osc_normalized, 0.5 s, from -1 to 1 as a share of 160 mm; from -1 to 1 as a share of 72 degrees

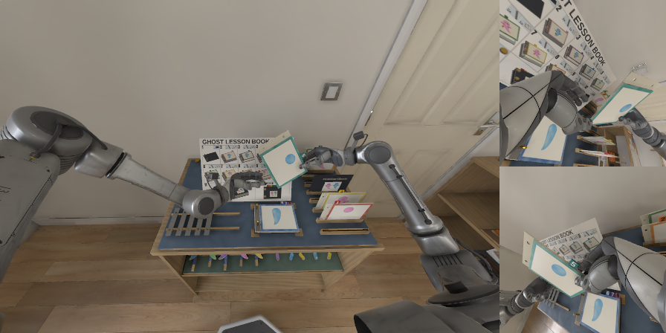R 560 -305 1053, -10 93 -36, 96 -1 -29, 0, tips 17 41 133, 26 57 136, 6 56 134, -11 54 131. L 548 -144 1018, -6 -100 -6, -93 3 37, 36, tips 14 -25 134, 26 -77 136, 7 -77 135, -11 -43 71. Base. Head -12 41. Camera 138 -19 1465, 73 -15 -67, -20 -98 0

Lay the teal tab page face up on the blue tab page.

[0.000, 0.000, 0.000, 0.000, 0.000, 0.000, 1.00, 0.000, 0.000, 0.000, 0.000, 0.000, 0.000, 0.000, 0.000, 0.000, 0.000, 0.000, 0.000, -0.017, -0.146, -0.015, 0.008, 0.000, 0.017, 0.51, 0.004, -0.051, -0.006, -0.006, 0.039, -0.006, 0.001, 0.025, -0.006, 0.000, -0.003, -0.009, 0.000, 0.000, 0.000, 0.000, 0.000]
